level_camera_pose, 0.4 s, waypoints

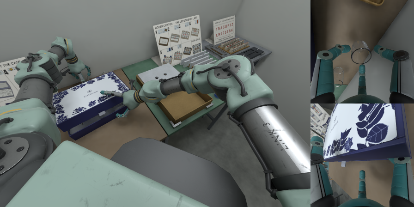R -193 509 378, -78 60 16, 59 80 -13, 116, tips 0 -99 138, 40 28 147, -44 26 147. L -478 547 630, -9 99 14, -100 -10 2, 65, tips 0 40 146, 35 -20 146, -35 -21 146. Base. Head 22 52. Camera 603, 0 80 61, 100 0 0
R452627345422560516559580487116t500500500i500500500m500500500 L381637407491599514400490502065t500500500i500500500m500500500 B500500500 E500500

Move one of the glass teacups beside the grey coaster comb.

R452627345422560515559580487116 L381639408491599514401490502066 E501500
